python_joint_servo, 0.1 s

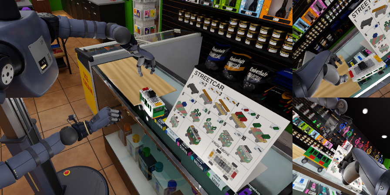R joints -13 41 -42 124 -94 -29 113, 418 -88 103, 78 37 -50, 45 21 87, 0, tips 21 44 80, 17 46 124, 6 43 74, -10 40 66, -22 39 60. L joints 74 33 -72 114 42 -107 91, 535 123 206, 0 0 -100, -92 -40 -1, 25, tips 15 -19 124, 15 -74 125, 7 -44 74, -10 -40 66, -21 -39 60. Torso joints 864. Base. Camera 511 -748 674, 2 82 -58, 100 -3 0
right.servo_j([-0.220, 0.721, -0.726, 2.164, -1.645, -0.504, 1.978])
right.gripper.move(0.000)
right.move_thumb(0.021, 0.044, 0.080)
right.move_index(0.017, 0.046, 0.124)
right.move_middle(0.006, 0.043, 0.074)
right.move_ring(-0.010, 0.040, 0.066)
right.move_little(-0.022, 0.039, 0.060)
left.servo_j([1.291, 0.568, -1.263, 1.981, 0.740, -1.874, 1.581])
left.gripper.move(0.025)
left.move_thumb(0.015, -0.019, 0.124)
left.move_index(0.015, -0.074, 0.125)
left.move_middle(0.007, -0.044, 0.074)
left.move_ring(-0.010, -0.040, 0.066)
left.move_little(-0.021, -0.039, 0.060)
torso.move(0.864)
base.move(0.000, 0.000, 0.000)

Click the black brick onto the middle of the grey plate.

finish()
